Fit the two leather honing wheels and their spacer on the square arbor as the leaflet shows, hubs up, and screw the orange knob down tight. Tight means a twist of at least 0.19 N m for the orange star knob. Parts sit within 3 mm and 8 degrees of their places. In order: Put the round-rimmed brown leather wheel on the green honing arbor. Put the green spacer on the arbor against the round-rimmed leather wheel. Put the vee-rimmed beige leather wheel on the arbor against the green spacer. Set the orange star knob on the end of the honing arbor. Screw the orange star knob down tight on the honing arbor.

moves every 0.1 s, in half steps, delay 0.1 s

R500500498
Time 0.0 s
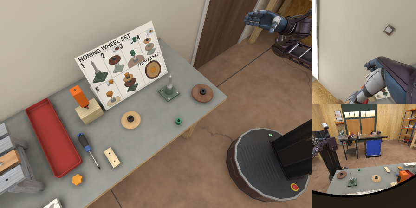C560 R586602392423485438439489578081t513490603i518589604m503590605r489590602l476588586e659666432

Rm500499500
Ri498500500m500484499r500491501l500498501
Ri496500500m500463488r500464495l502480506
Ri496500500m501453468r502447473l505455497
Ri497500500m502465463r502458456l506449473
Rm501485474r502481463l503469461
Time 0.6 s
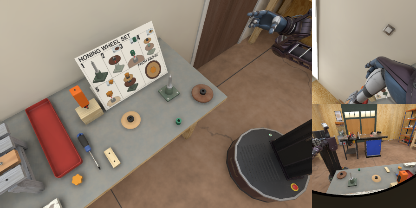C560 R586602392423485438439490578064t513490603i514589604m504544584r490542586l480553589e659666431

Rl501490471
Rm500499495l501500489
Rm500500496r500500496l501500495
Rr500501497l500501497 B501501499
Rr500500498 B504505496
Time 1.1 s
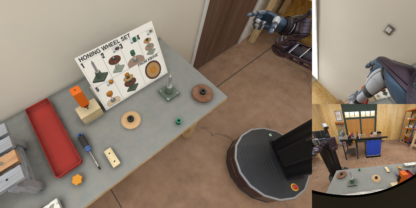C560 R586602392423485438439490578061t513489603i513589604m505536563r491533557l482532552e659666431

Rl500500499 B508511492
B512516488
B515521484
B519527480
B523532476
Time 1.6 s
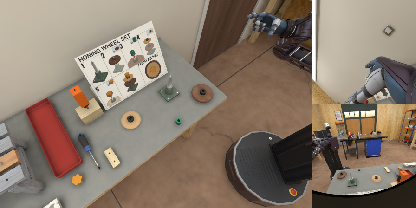C560 R584602389421485441442489581061t513489603i513589604m505537563r492533556l482533550e658666426

B527536473
B530540469
B534544466
B537548463
B539550462
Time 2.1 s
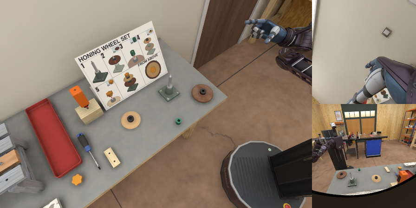C560 R579602379415485450451489587061t513489603i513589604m505537563r492533556l482533550e657666409

B541553459
B543555457
B544557455
B546559454
B547560453
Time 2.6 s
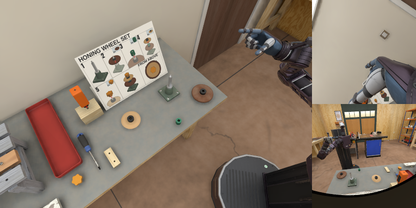C560 R569602367408485464465489593061t513489603i513589604m505537563r492533556l482533550e651666386

B548561452
B547561453
B547561453
B547560453
R495498495 B545557456
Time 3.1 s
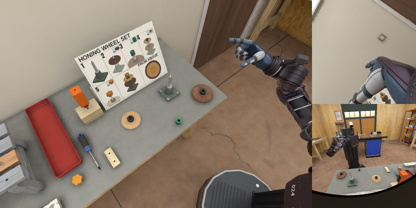C560 R556602355403485480481489598061t513489603i513589604m505537563r492533556l482533550e641666360

B544557456
B542555457
B540552459
B537549463
B535546465
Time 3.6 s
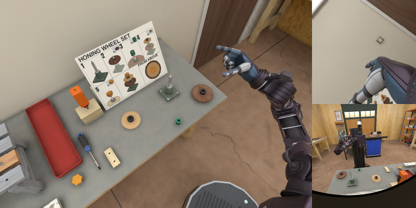C560 R543602347401485495496489599061t513489603i513589604m505537563r492533556l482533550e627666339

B532542468
B529538471
B524533475
B521529478
B517523482
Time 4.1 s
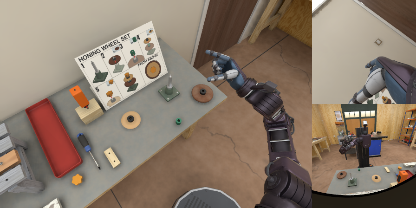C560 R533602343401485505507490599061t513489603i513589604m505537563r492533556l482533550e615666324

B514519486
B510513490
B506508494
hold
hold
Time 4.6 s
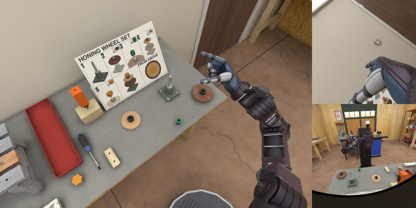C560 R530602341402485509511490599061t513489603i513589604m505537563r492533556l482533550e610666319

hold
hold
hold
R498500498
R498512511497502496500
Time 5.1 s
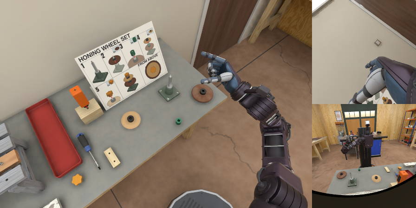C560 R530602341402485509511490599061t513489603i513589604m505537563r492533556l482533550e610666319

R499536533494504491500
R501568557491508483500e514528477
R509602580488512476500e525536465
R522636594485516468500e533540454
R541664599483518460500e539540443
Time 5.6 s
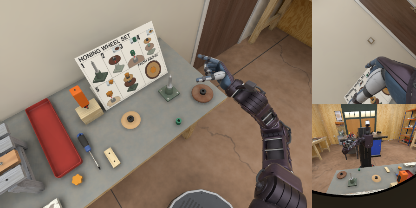C560 R531619355401499516516495599061t513489603i513589604m505537563r492533556l482533550e613671315

R562684591483520456500e546536435
R582694577482520454500e552528433
R597684557482518454500e550518435
R602664538485516458500e545508440
R593632521488514464500e538502449
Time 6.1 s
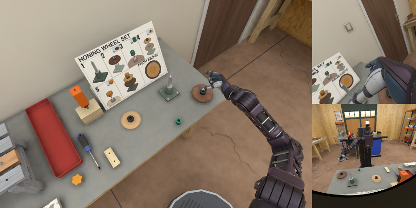C560 R551666375412538528530500595061t513489603i513589604m505537563r492533556l482533550e624679299

R570592508491510473500
R539548502495506485500
R514518500
hold
hold
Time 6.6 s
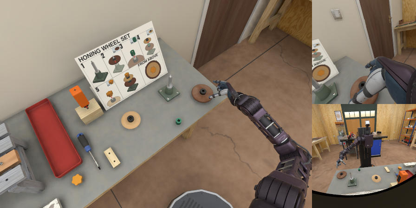C560 R564683377421553531536500593061t513489603i513589604m505537563r492533556l482533550e630680290

hold
hold
R496498499
hold
R496498499
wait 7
R505512505498498498500t500502501i500498501
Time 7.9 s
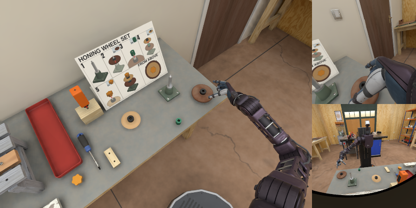C560 R563683377421553531536500593061t513489603i513589604m505537563r492533556l482533550e630680291

R510526512497498494500t500512501i500489501
R518542521497498492500
R518546523497498492500t500512500i500489500
R518542521497498492500t500508501i500492501m500500499r500501499
R513530516499498494500t500503500i500497500m501500500r500501500
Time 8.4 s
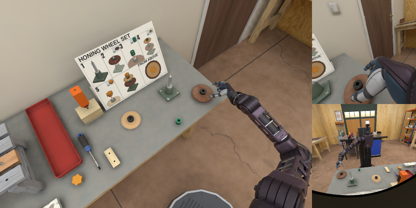C560 R566691381423557528534501594042t513502605i513577605m505537563r492533556l482533550e630678292

R508516509499498496500
R503508504
hold
hold
hold
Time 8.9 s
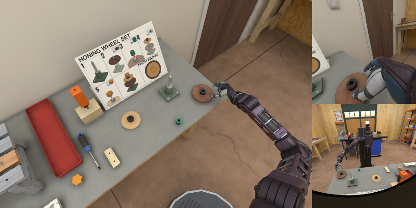C560 R569695383424559526533500594038t513505605i513574605m506537563r492534556l482533550e631677293

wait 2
R485504505499502496500t500503500i500494500
R469512509497502492500
R462518513496502490500t500503500
R464522512496502490500t500503500e476502528
R469522509499502492500t499500500e479502522
R475520506499502494500t500505500i500494500m499500499r500500499
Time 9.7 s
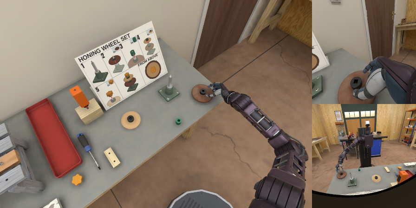C560 R562699386428564526534501594031t513508605i513568605m506537563r492534556l482533550e626678298

R483518505t500502500i500499500m499500500r500499500
R486514502t500506500i500495500m500500499
Rt500501500i500503500m500500501
Rt500499500
R500500500t500498500
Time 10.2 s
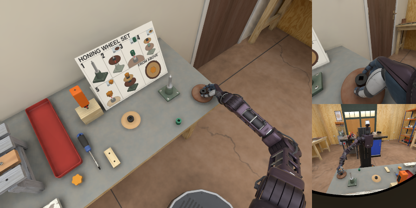C560 R558703387429566526535500594025t513513605i513564605m505537562r492533556l482533550e622680300

Rt500505500i500495500
Rt500505500i500495500
R498498498t500505500i500495500m500500499
Rt500505500i500495500
hold
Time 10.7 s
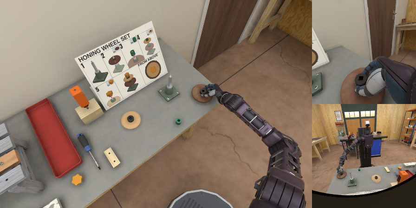C560 R558703387429566526535500594020t513516605i513562605m505537562r492533556l482533550e622680300

Rt500504500i500501500
Rt501511498i501489498r500501499l500500499
Rt502522493i503477493m500500497r500500498l501500498
Rt503531488i504468487r500500497
Ri504469487m500500497l501500498
Rt503531487i503468486m500500497r500500498l501500498
Ri503468486r500500498
Rm500500497r500500498l500500498
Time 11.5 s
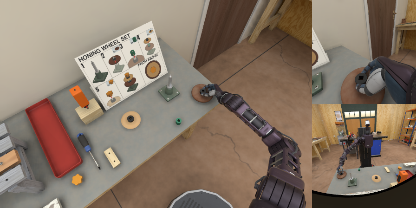C560 R558703387429566526535500594015t513521604i515560605m505537558r492533552l483533547e622680300

hold
R502500498t504531488m500500498r500500498l500500498
Rt505531488m500500498r500500498
hold
hold
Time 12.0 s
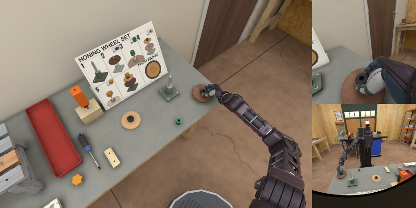C560 R558703387429566526535500594016t512520604i512560605m505537554r492533550l482533545e622680300

R489490508500496500500i506468487m500501499r500501499l500501499
R477478520498492500500
R457454536500484500500
R446434543500476500500
R444418542500468500500t503531487r500501499l500501499
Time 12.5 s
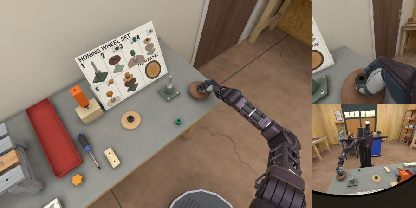C560 R552698392428566520528501596016t513520604i512560605m505538553r492534548l482534544e621675305

R447410535500466500500
R452404526502464500500
R455404520502464500500
R455404510500462500500r499501499
R452404502500462502500
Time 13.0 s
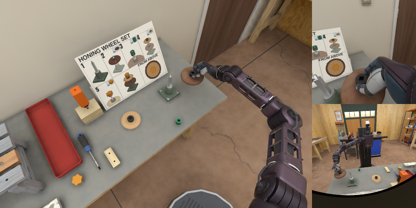C560 R540676399425566498498501600016t512520604i512560605m505538553r492535547l482535543e614655321

R446412491500462502500
R438418482502462502500
R426440472502466500500
R421466467502472500500
R426498468500480500500
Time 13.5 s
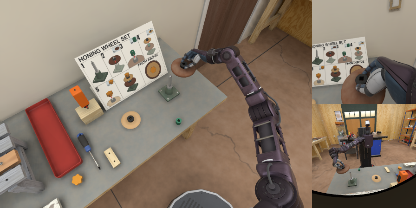C560 R525658395429566475467501594016t512520604i512560605m505538553r491536547l482535543e597653328

R443518475500488502500
R461526482
R476520490
R489510494500500500500
hold
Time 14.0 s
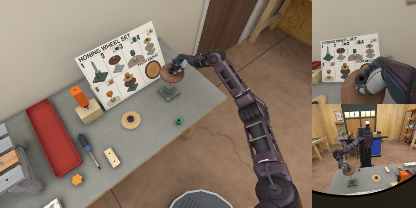C560 R513662390431566469459500591016t512520604i512560605m505538553r491536547l482535543e588657329

R499498496
hold
hold
hold
R502496498
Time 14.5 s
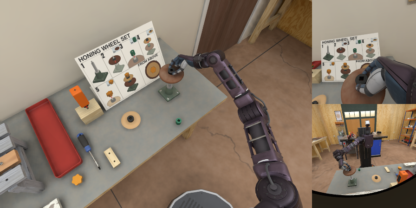C560 R513663390431566469459501591016t512520604i512560605m505538553r491536547l482535543e588657329

hold
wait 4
R501496496t502531488r500501500
hold
hold
hold
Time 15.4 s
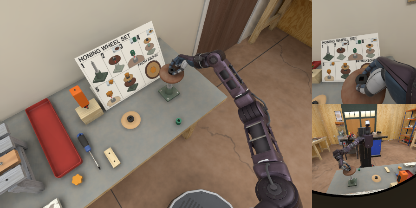C560 R513662390431566469459501591016t511520604i512560605m505538553r491536547l482535543e588657329

R499500496502496502500
R497502496505492503500
R496504499
R496506499502496502500
R500508498
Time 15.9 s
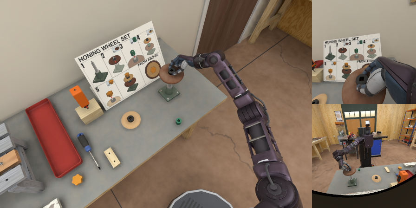C560 R512663390431565468456498590016t510520604i512560605m505538553r491536547l482535543e587657329

R501510496
R501510496
R499508496
R500508498t505531488
R500508498
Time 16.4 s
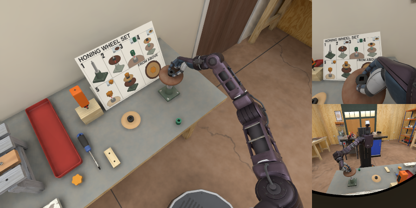C560 R512666390432565467455498589016t510520604i512560605m505538553r491536547l482535543e587659329

R500508498
R500508498
R501508496
R501502496
hold
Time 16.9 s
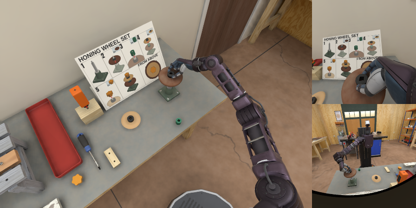C560 R512669390432565467455498589016t511520604i512560605m505538553r491536547l482535543e587660328

hold
R502514498
R502534498
R501552496
R501558496
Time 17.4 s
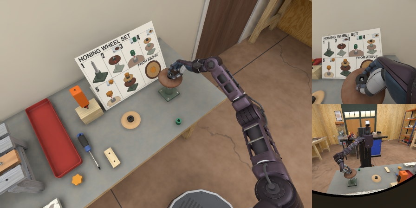C560 R512672390431565468455498589016t511520604i512560605m505538553r491536547l482535543e587662328

R501554496
R501542496
R501528496
R501522496t503524492i504475491
R501514496t501508498i501491498
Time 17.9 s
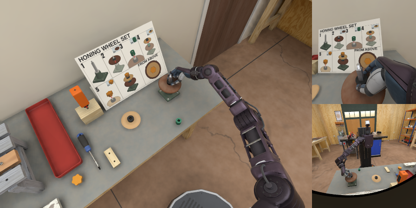C560 R512684390431565468455498590016t512520604i512560605m505538553r491536547l482535543e587667326

R501506496t500499500i500501500
Rt500497500i500503500
Rt500495500i500504500
Rt501483500i501514500m500499504r500499503l500500502
Rt501486500m500499506l500499503
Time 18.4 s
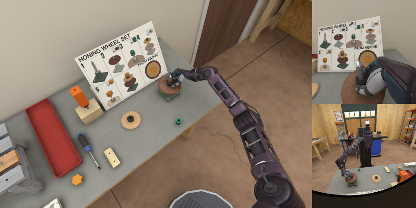C560 R512686390431565468455498589021t512517604i512564605m505538553r491536547l482535543e587668326

Rt501491500i501506500m500499506r500498506l501498505
Rt500498500m500500505r500500503l500499503
R506492497i500498500r500501503
R514480498500498500500m500500502r500500502l500500501
R536474486498496500500r500500502
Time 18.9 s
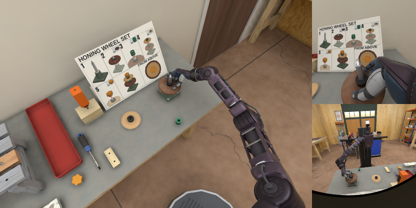C560 R513686390432565468455498589039t513504605i513574605m505536561r491535552l482533547e587667326

R559480468498494502500m500500501l501500501
R575494451498492502500r500499501l501500501
R575508441498490502500r500499501l500500501
R568522434496486503500l500500501e587498463
R561532429496486503500l500500501e574506459
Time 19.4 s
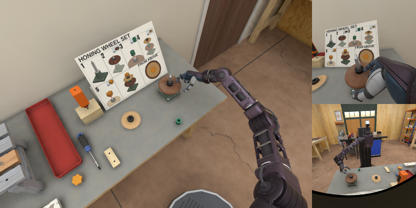C560 R527683382433564464451498587038t513504605i512574605m505536562r492534555l482533549e604666321

R550536425494484503500
R541540420494482503500
R519542420494482503500
R493538420494482503500
R473526434496484503500
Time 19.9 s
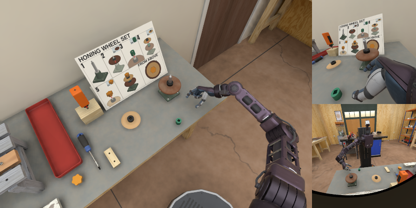C560 R539692363437561453440500580038t512504605i512574605m505536562r492534555l482533550e618671310

R464514455496488503500
R472506476
R482502489
hold
hold
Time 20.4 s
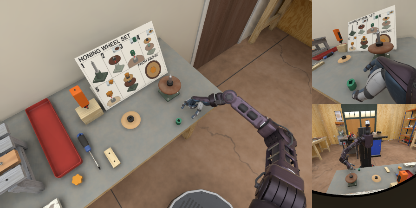C560 R533696353440559446434500575038t512504605i512574605m505536562r492534555l482533550e618675308

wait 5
R498500498
R498500500
R498500500
hold
hold
R486506486t500504500i500495500
